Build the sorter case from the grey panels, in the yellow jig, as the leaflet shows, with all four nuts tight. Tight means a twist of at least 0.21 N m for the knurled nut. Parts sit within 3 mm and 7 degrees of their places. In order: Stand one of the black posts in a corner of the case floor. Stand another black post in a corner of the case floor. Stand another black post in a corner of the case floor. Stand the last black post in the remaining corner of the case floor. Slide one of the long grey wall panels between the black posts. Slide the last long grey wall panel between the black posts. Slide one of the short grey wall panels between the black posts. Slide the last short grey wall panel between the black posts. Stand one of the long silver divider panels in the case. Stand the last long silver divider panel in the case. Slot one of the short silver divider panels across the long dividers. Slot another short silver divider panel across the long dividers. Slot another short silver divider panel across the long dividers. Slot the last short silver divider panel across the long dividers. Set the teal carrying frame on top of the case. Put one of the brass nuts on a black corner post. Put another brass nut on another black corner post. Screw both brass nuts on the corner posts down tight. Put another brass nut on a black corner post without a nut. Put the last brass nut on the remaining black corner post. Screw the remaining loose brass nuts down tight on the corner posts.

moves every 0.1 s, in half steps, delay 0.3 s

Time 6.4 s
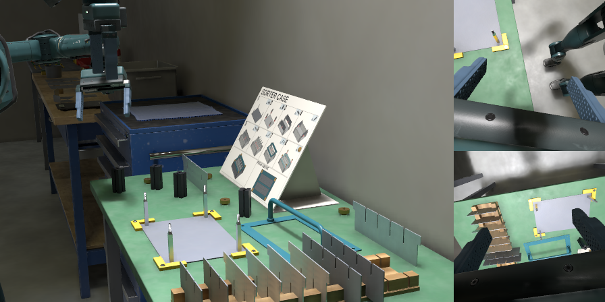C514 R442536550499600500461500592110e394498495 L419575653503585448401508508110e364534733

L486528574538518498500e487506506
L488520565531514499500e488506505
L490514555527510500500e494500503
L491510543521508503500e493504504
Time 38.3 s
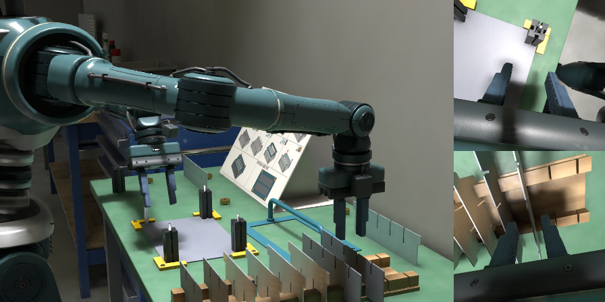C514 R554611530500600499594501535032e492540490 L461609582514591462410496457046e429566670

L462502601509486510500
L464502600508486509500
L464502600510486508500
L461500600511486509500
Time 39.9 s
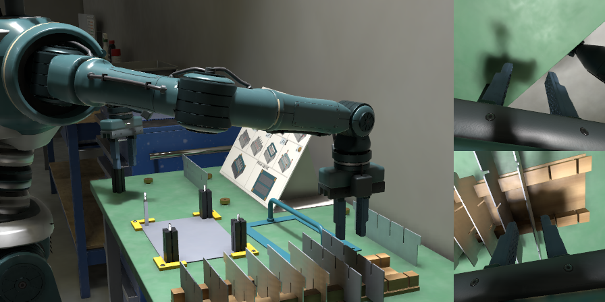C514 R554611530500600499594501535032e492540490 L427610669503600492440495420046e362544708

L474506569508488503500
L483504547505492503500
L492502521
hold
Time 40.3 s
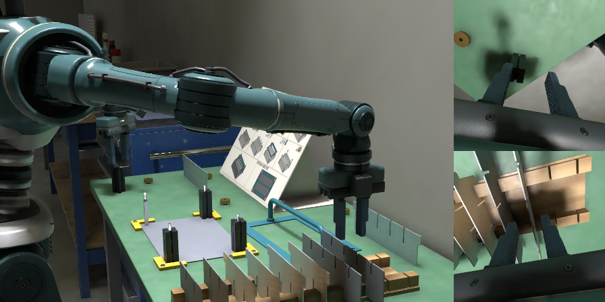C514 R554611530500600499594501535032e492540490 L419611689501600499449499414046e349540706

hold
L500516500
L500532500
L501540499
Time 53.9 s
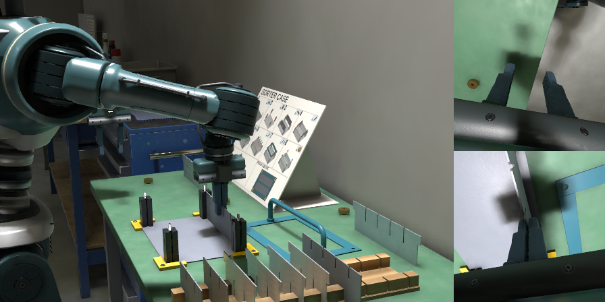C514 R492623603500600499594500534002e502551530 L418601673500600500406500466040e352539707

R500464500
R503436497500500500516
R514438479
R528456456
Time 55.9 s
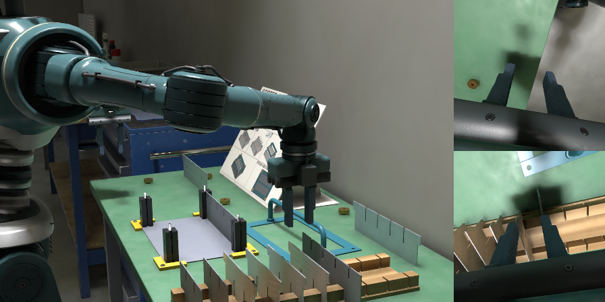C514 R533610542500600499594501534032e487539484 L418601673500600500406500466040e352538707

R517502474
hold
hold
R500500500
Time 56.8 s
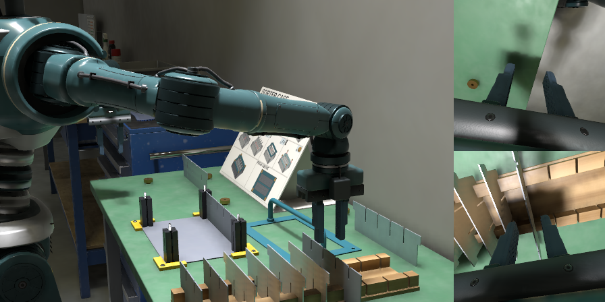C514 R544611526500600499594501534032e485539482 L418601673500600500406500466040e352538707

R500528500
hold
hold
R500500500500500500484
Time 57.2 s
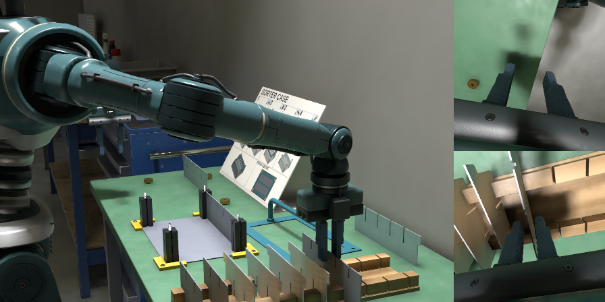C514 R543621526500600499594501535016e486542483 L418601673500600500406500466040e352538707

hold
hold
hold
hold
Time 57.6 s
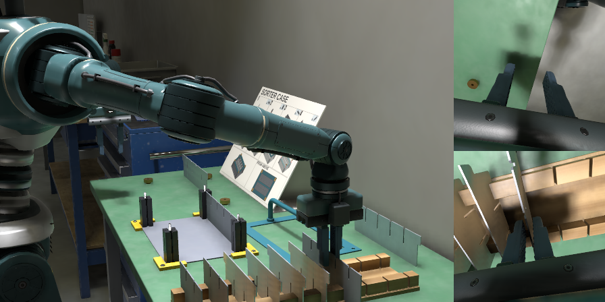C514 R543622526500600499594501535007e486542484 L418601673500600500406500466040e352538707

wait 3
R499462501
R496426504e494472487
R479414519
R460426536
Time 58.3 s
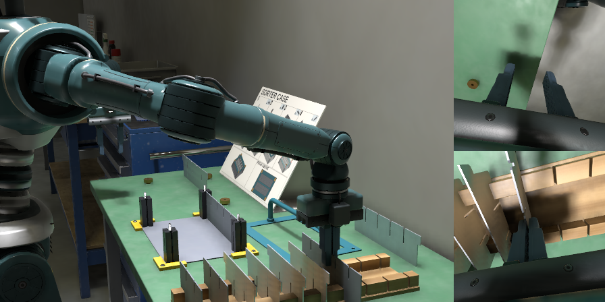C514 R543622526500600499594501535002e486542484 L418601673500600500406500466040e352538707

R442442552
R429456561
R420468567
R416476568
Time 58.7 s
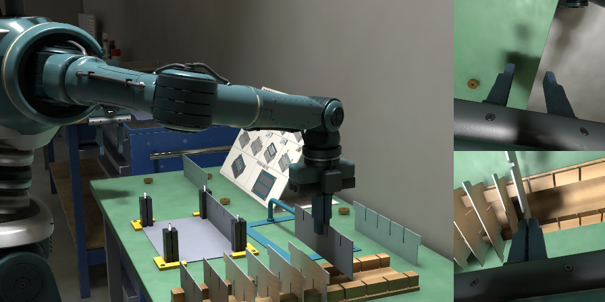C514 R539606530500600499594500535002e484537480 L418601673500600500406500466040e352538707

R413484568
R411490566
R409496566e520496522
R409498566
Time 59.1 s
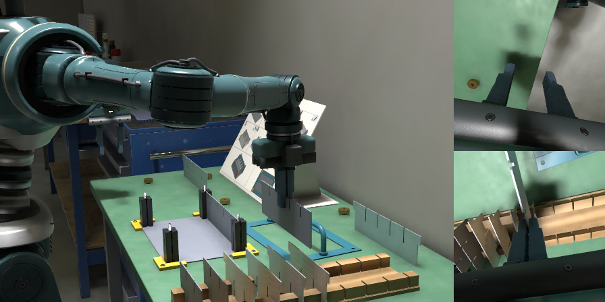C514 R525599542500600499594500535002e484536480 L418601673500600500406500466040e352538707

R410498565501500501500
R412498563
R411498566
R411498566
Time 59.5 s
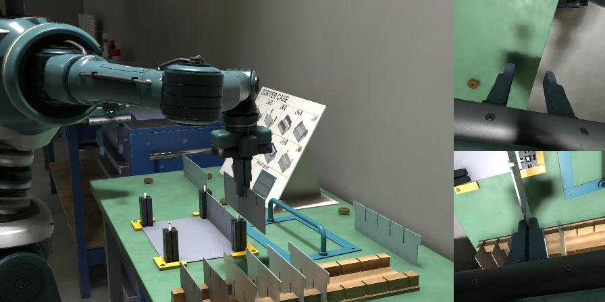C514 R503598558500600499594500535002e488536485 L418601673500600500406500466040e352539707

R411498566
R410500565
R410506565e531514606
R415508561e523512609
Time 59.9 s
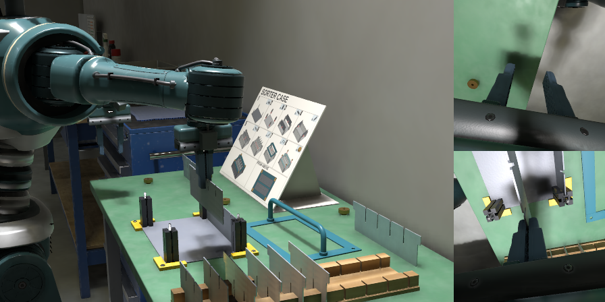C514 R483597572500600499594500535002e496538498 L418601673500600500406500466040e352539707

R431510549e512514591
R449510533e504514567
R474506516e500508535
R493500504e501500507
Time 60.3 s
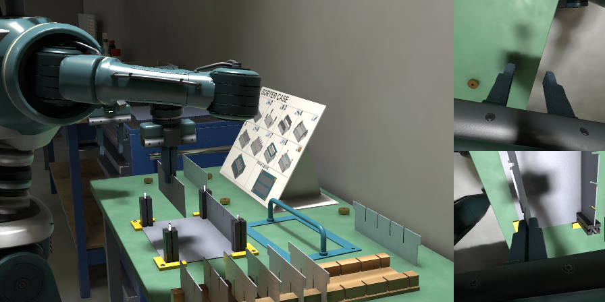C514 R464598586500600499594500535002e503541521 L418601673500600500406500466040e352539707

hold
hold
R500514500499502501500
R501528501
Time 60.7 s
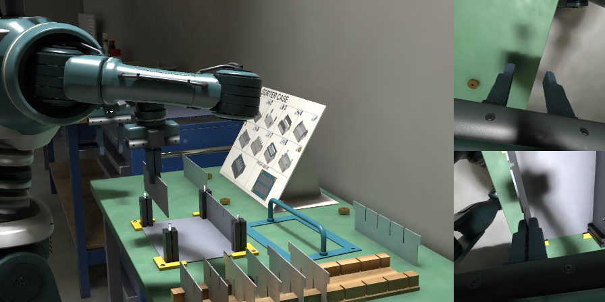C514 R457600590500600500594500535002e503543531 L418602673500600500406500466040e352539707

R501528499
R501520499
R500520500
R500522500
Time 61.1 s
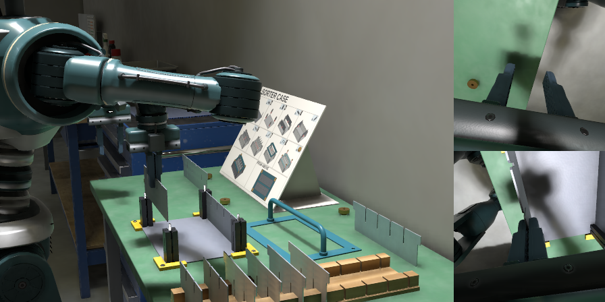C514 R457602590499600499594501534002e503545530 L418601673500600500406500466040e352539707

R500528500
R500536500
R500540500
R500538500
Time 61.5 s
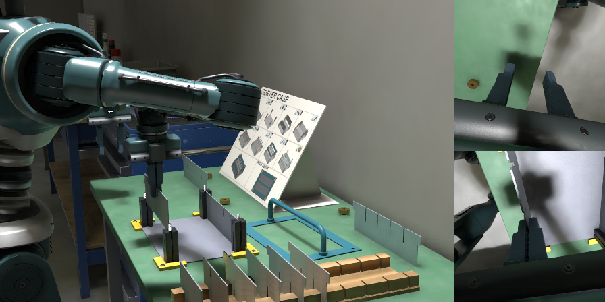C514 R457608590499600499594501534002e502548530 L418601673500600500406500466040e352539707

R500538500
R500536500
R500526500
R500516500
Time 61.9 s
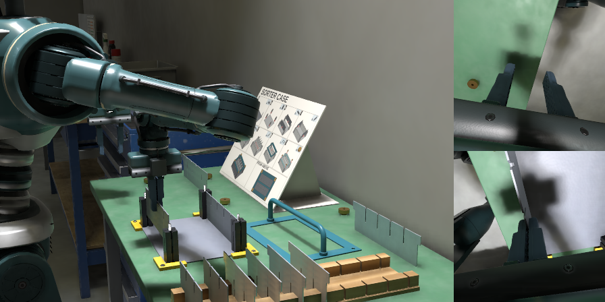C514 R457616590499600499594501534002e501552530 L418601673500600500406500466040e352539707

hold
R500500500
hold
hold
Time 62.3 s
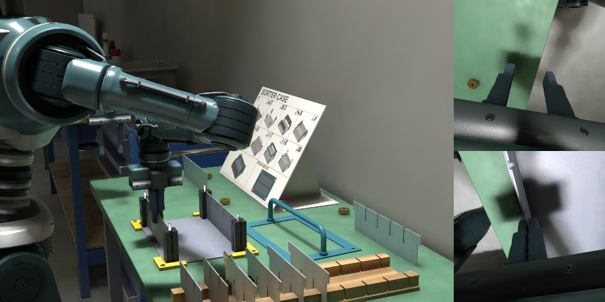C514 R457623590499600499594501534002e500556529 L418601673500600500406500466040e352539707

R500502500500500500514
hold
hold
hold
R500480500
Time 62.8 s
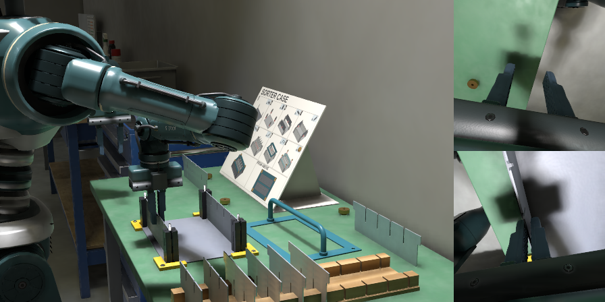C514 R457623590499600499594501534011e500556529 L418601673500600500406500466040e352539707

R500448500
R506434489500500500516
R516446467
R527466443500500500500e501462426
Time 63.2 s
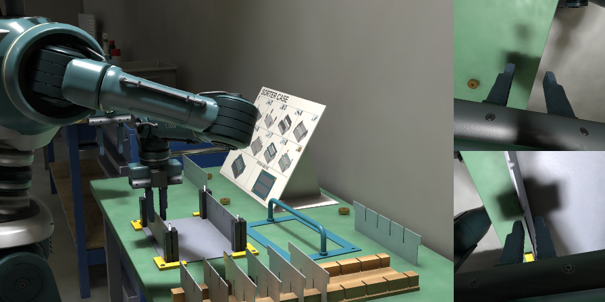C514 R457620590499600499594501534016e500555529 L418601673500600500406500466040e352539707

R539482424
R547492412
R550498409
R552502411
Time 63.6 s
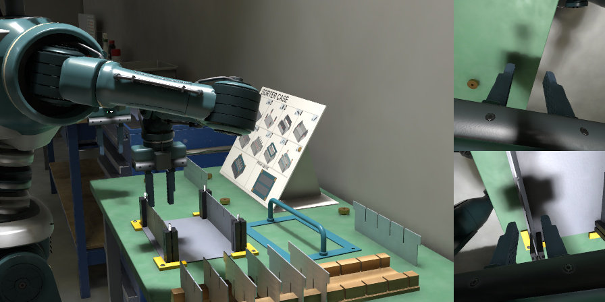C514 R462610581499600500594501534032e502547521 L418602673500600500406500466040e352539707

R551504414
R546504410
R540502407
R534500403
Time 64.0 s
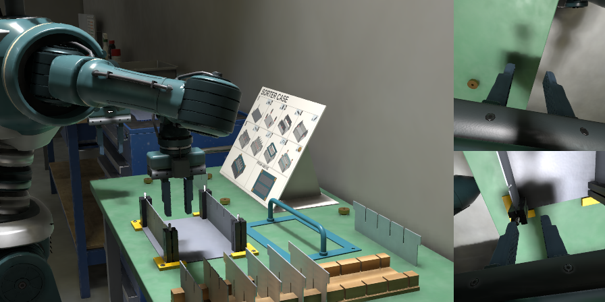C514 R473610562499600500594501534032e493542493 L418601673500600500406500466040e352539707

R528498402
R524498401
R525498402
R529500401e409482455
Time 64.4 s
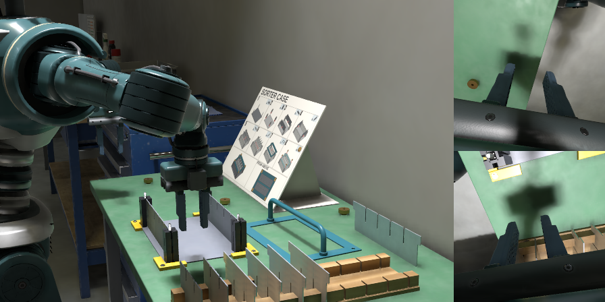C514 R481610541499600500594501534032e475537471 L418601673500600500406500466040e352539707

R532502404e421488469
R530504417e439490480
R525504435e460492488
R515502460
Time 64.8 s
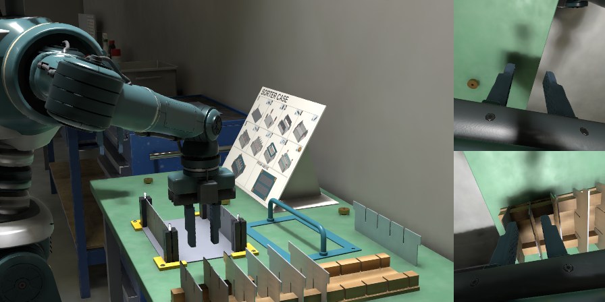C514 R487610520499600500594501534032e453531459 L418601673500600500406500466040e352539707

R507500483
hold
hold
R500524500
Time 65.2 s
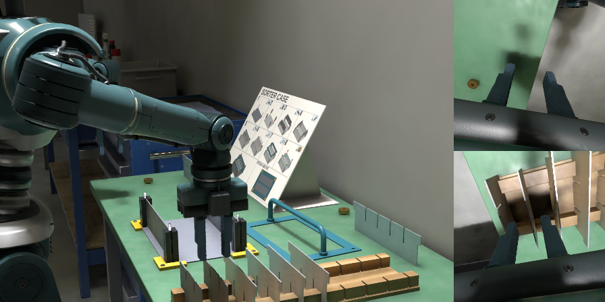C514 R492610508499600500594501534032e444530456 L418601673500600500406500466040e352539707

R500548500500498500484
R501554501
R501546501
R500526500
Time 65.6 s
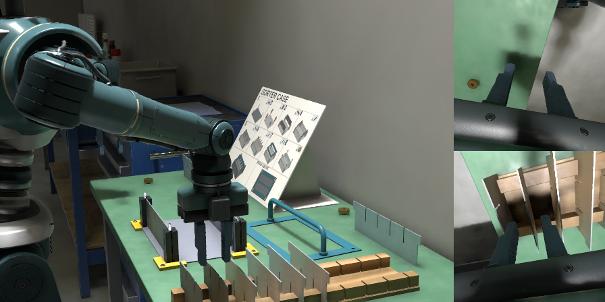C514 R492614507499600499594501534032e445530456 L418601673500600500406500466040e352539707

hold
R500500500
R500500500500500497484
hold
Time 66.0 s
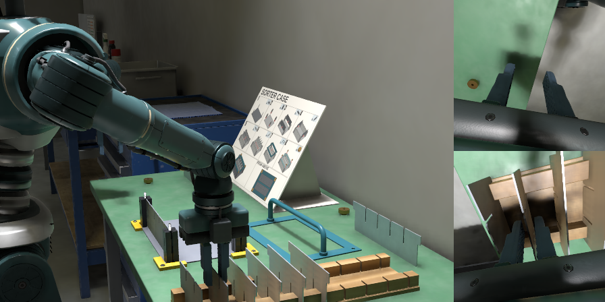C514 R492622507499600499594501535016e449530458 L418601673500600500406500466040e352539707

R500500500500500500500
hold
hold
hold
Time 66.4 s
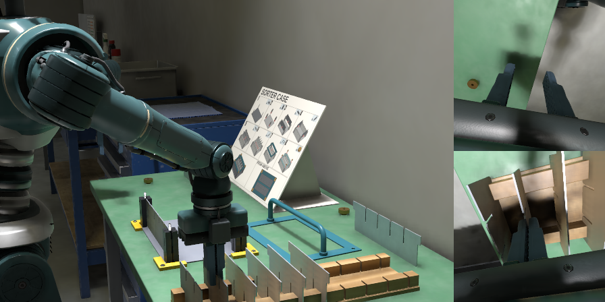C514 R492622507500600499594500535002e449530457 L418601673500600500406500466040e352539707

R500462500
R500426503500498500500e464498490
R496422514500488500500
R494438527500476500500
R491456535500468500500
